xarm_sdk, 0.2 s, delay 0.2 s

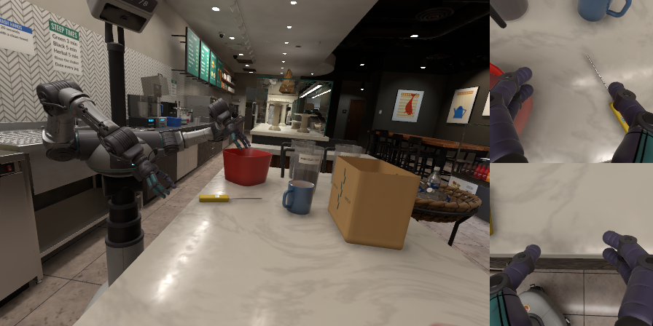R 439 38 956, 47 55 -69, 76 -65 0, 48, tips 0 -30 96, 8 29 97, -8 30 96. L 357 346 1050, 57 34 -75, 50 -86 0, 59, tips 0 35 96, 8 -35 97, -8 -35 97. Camera 1007 -164 1176, -76 61 -22, 61 79 8
right.set_servo_cartesian([438.8, 38.2, 956.3, 180.0, -46.4, 49.6])
right.set_gripper_position(494)
right.move_thumb(0.0, -30.2, 96.3)
right.move_index(7.6, 29.1, 96.6)
right.move_middle(-7.6, 29.8, 96.4)
left.set_servo_cartesian([356.9, 346.1, 1049.6, -179.6, -41.4, 29.9])
left.set_gripper_position(605)
left.move_thumb(0.0, 35.4, 96.4)
left.move_index(7.6, -35.0, 96.8)
left.move_middle(-7.6, -35.2, 96.7)

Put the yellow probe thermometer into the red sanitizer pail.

right.set_servo_cartesian([457.5, 5.9, 960.3, 179.8, -46.2, 46.5])
right.move_index(7.6, 30.1, 96.5)
right.move_middle(-7.6, 30.1, 96.4)
left.set_gripper_position(608)
left.move_thumb(0.0, 35.6, 96.3)
left.move_index(7.6, -35.3, 96.8)
left.move_middle(-7.6, -35.6, 96.6)
